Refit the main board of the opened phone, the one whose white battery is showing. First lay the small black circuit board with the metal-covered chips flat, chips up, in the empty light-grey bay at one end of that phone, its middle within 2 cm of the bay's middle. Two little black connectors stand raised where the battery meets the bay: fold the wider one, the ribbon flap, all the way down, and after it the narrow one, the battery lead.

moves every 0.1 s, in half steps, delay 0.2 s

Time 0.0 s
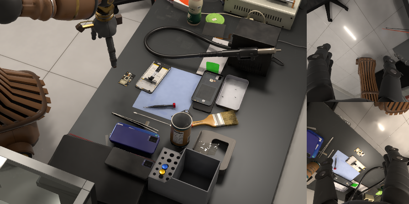C551 R466816561500600500463500593126t500425645i523574647m500574647r477574647e405726509 L468816758500600500537500407126t500576645i523426647m500426647r477426647e390774727

hold
Ri500503499r500503499
Ri500511495r500511495
Ri500517491r500517491
Ri500519489r500519489
Ri500514491r500514491
Ri500512491r500512491
Ri500509493r500509493
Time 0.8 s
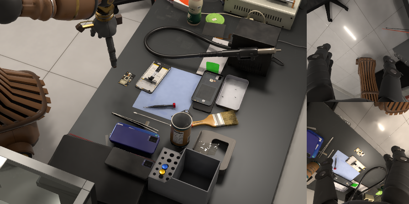C551 R466816561500600500463500593126t500425645i523588639m500574647r477588639e405726509 L468816758500600500537500407126t500576645i523426647m500426647r477426647e390774727

hold
Rt500501500i500504497m500499500r500504497
R501502498500498500500t500509500m500491500e488534497
R504508500500496500500t500512500m500488500
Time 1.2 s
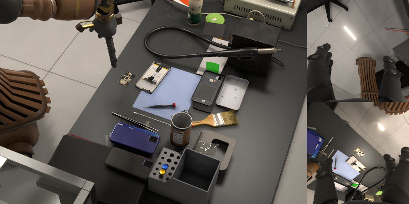C551 R466816561500600500463500593126t500424645i523601630m500574647r477601630e405726509 L468816758500600500537500407126t500576645i523426647m500426647r477426647e390774727

R506514502500492500500t500511500m500489500
R506516502500490500500t500509499m500490499
R508518501500490500500t500508499m500489499
R510520502498490499500t500507500m500489500
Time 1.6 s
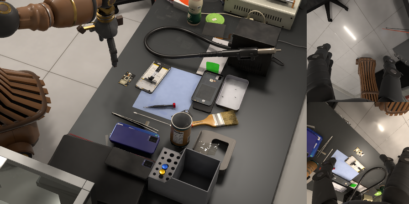C551 R467817561499600500460500591110t500435645i523603629m500562647r477603629e400741510 L468816758500600500537500407126t500576645i523426647m500426647r477426647e390774727

R509520504498490499500t500506500m500488500
R510522502500488500500t500507500m500487495 L498498499
R510524502500486500500t500508500m500488492
R512524503500486500500t500509500m500487485
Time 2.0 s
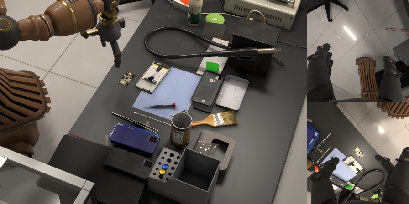C551 R469822561499600500453500588090t500442645i523603629m500550647r477603629e398756514 L468816758500600500537500407126t500576645i523426647m500426647r477426647e390774727

R511524505500486500500t500509499m500496493
R511526505499486497500t500509495m500497493
R512526503499486497500t500509492m500498496
R513528501500486500500t500509489
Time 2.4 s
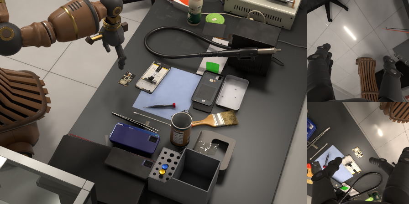C551 R472827562499600500443499582065t500451645i523603629m500534634r477603629e397767520 L468816758500600500537500407126t500576645i523426647m500426647r477426647e390774727

R514528502500486500500t500507491m500499498
R514526503500484500500
R512526503500484500500t500502496
R512526503498486499500t500502496
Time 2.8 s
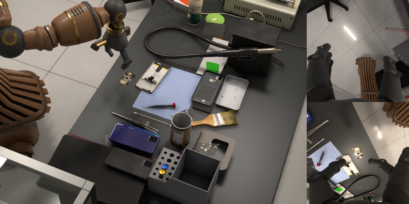C551 R475834562499600500435499576052t500462635i523603629m500532631r477603629e397775526 L468816758500600500537500407126t500576645i523426647m500426647r477426647e390774727

R512526503498486499500t500502500m500497499
R512526503501486498500t500503502i500497502m500492498r500497502
R513524501501488498500t500501499i500499500m500500501r500499500
R512522503500488500500t500500498i500501499m500503501r500501499
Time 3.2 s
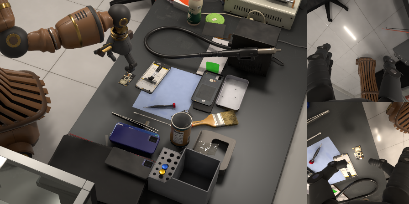C551 R477840563499600500426500567049t500466630i523603629m500532630r477603629e398782532 L468816758500600500537500407126t500576645i523426647m500426647r477426647e390774727

R510522502498488499500i500502498r500502498
R508522501498488499500m500502500
R508518501500488500500
R508518501500490500500
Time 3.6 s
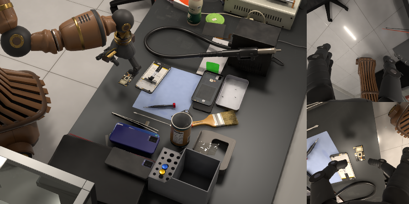C551 R480845563499600500420500560047t500467629i523603629m500531631r477603629e399786537 L468816758500600500537500407126t500576645i523426647m500426647r477426647e390774727

R508516501500492500500
R506514500501492498500
R504508502501494498500
hold
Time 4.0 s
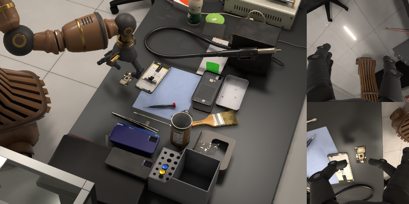C551 R482849564499600500415499553048t500466629i523602629m500532631r477602629e400788540 L468816758500600500537500407126t500576645i523426647m500426647r477426647e390774727

hold
hold
hold
R498504499
R496510500
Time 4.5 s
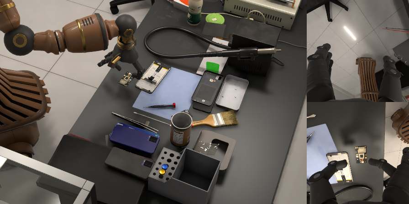C551 R483851564500600500414500551048t500466629i523602629m500532631r477602629e400788541 L468816758500600500537500407126t500576645i523426647m500426647r477426647e390774727

R494514500
R493518501
R493522501
R491524501
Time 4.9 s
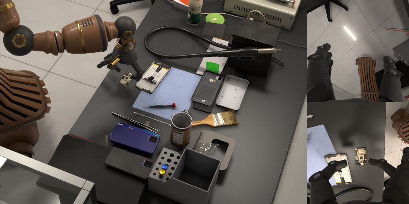C551 R482853564500600500414500551048t500466629i523602629m500532631r477602629e399789541 L468816758500600500537500407126t500576645i523426647m500426647r477426647e390774727

R491522501
R494520500
R498518499
R498514499
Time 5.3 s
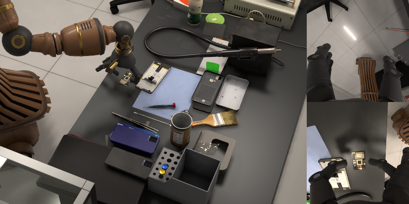C551 R480858564500600500414500551048t500466629i523602629m500532631r477602629e398791543 L468816758500600500537500407126t500576645i523426647m500426647r477426647e390774727

R500510500
R500508500
R499506502
R497506501
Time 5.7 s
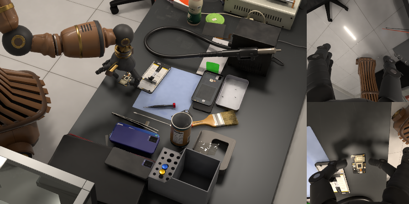C551 R480861564500600500414500551048t500466629i523602629m500532631r477602629e397792544 L468816758500600500537500407126t500576645i523426647m500426647r477426647e390774727

R498504499
hold
R500500500
hold
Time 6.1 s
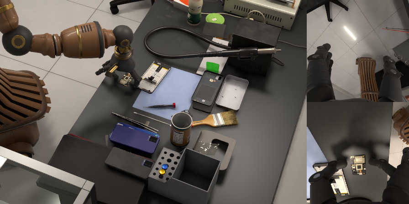C551 R480863564500600500414500551048t500466629i523602629m500532631r477602629e397792545 L468816758500600500537500407126t500576645i523426647m500426647r477426647e390774727

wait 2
R500502500
hold
R498502499
R499502497
hold
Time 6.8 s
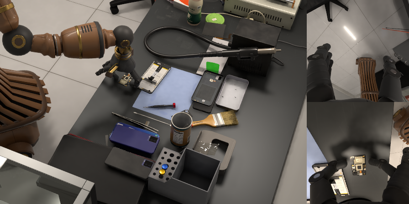C551 R480863564500600500414500551048t500466629i523602629m500532631r477602629e397793545 L468816758500600500537500407126t500576645i523426647m500426647r477426647e390774727

R500500500
hold
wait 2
R500502500
hold
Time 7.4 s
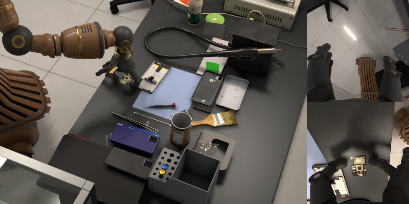C551 R480864564500600500414500551048t500466629i523602629m500532631r477602629e397793545 L468816758500600500537500407126t500576645i523426647m500426647r477426647e390774727

hold
hold
Rt500504500m500495500
hold
Rt500504500
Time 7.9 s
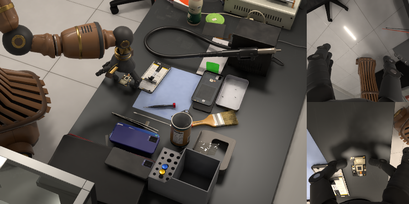C551 R480864564500600500414500551048t500466629i523602629m500532630r477602629e397793545 L468816758500600500537500407126t500576645i523426647m500426647r477426647e390774727

Rt500505500m500495500
Rt500506500m500495500
Rm500495500
Rt500505500m500495500
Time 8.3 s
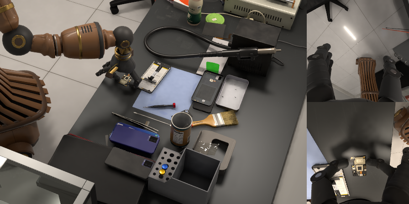C551 R480864564500600500414500551038t500470629i523602629m500526630r477602629e397793545 L468816758500600500537500407126t500576645i523426647m500426647r477426647e390774727

Rm500495500
Rt500500499m500498499
Rt500502498i500498502m500495498r500498502
Ri500495504r500495504
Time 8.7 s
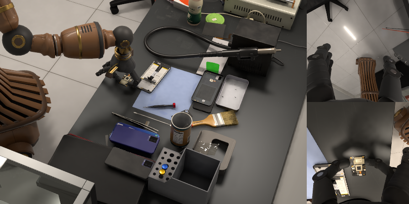C551 R480863564500600500414500551032t500473630i523602629m500523631r477602629e397793545 L468816758500600500537500407126t500576645i523426647m500426647r477426647e390774727

Rt500504499i500494505m500494498r500494505
Rt500504499i500494505r500494505
Ri500494505r500494505
Ri500493505r500493505
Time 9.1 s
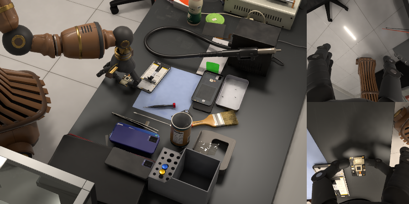C551 R480864564500600500414500551032t500472629i523598633m500522630r477598633e397793545 L468816758500600500537500407126t500576645i523426647m500426647r477426647e390774727

Ri500493504r500493504
Ri500493504r500493504
R500498500i500494504r500494504
R500496500
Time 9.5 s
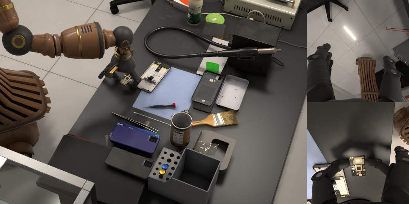C551 R480864564500600500414500551032t500473629i523590638m500522630r477590638e397793545 L468816758500600500537500407126t500576645i523426647m500426647r477426647e390774727

R500490500i500496503r500495503
R500486500i500496502r500494503
R501484498
R500482500
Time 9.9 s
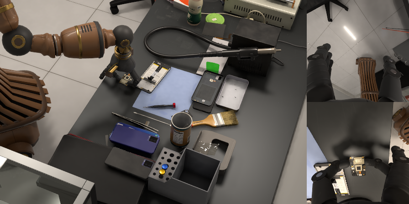C551 R480862564500600500414500551032t500473629i523585642m500522631r477587641e397792545 L468816758500600500537500407126t500576645i523426647m500426647r477426647e390774727

R499482502
R498484499
R498490499
R500496500
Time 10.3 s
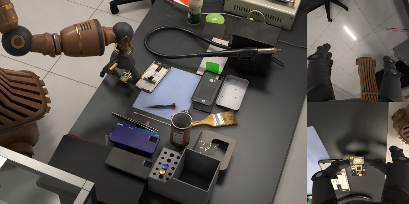C551 R480859564500600500414500551032t500473629i523582643m500522631r477583642e397791543 L468816758500600500537500407126t500576645i523426647m500426647r477426647e390774727

hold
hold
R503492499500506500500
R504484500500512500500
R504482500500516500500
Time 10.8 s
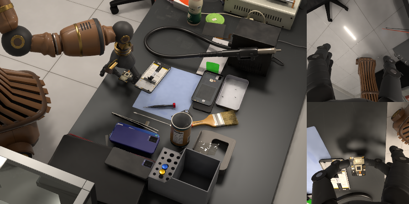C551 R480858564500600500414500552032t500473629i523582643m500522631r477583642e397791542 L468816758500600500537500407126t500576645i523426647m500426647r477426647e390774727

R507482499500520500500
R507484499500522500500
R507486499500522500500
R507488499500524500500
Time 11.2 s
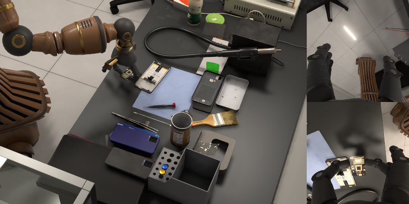C551 R481854564500600500422500563032t500473629i523582643m500522631r477583642e398790542 L468816758500600500537500407126t500576645i523426647m500426647r477426647e390774727

R509490499500526500500
R509492499500526500500
R509494499500528500500
R509496499500528500500
